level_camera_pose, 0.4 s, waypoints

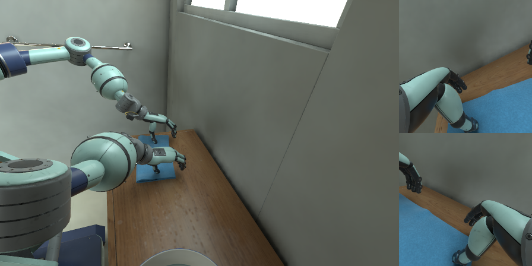R -55 516 564, 17 94 29, 90 -27 35, 69, tips 15 5 124, 21 89 125, 4 89 125, -12 90 122. L -97 517 749, 31 95 -9, -90 25 -36, 69, tips 15 -5 124, 21 -89 125, 4 -89 126, -13 -89 122. Camera 548, 6 53 84, 99 -11 0
R486629391517594529590473535069t500500500i500500500m500500500r500500500 L476629437531595491410525464069t500500500i500500500m500500500r500500500

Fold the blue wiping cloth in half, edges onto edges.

R486629391517594529590473535071t499499501 L476630437531595491410526464071t500502500
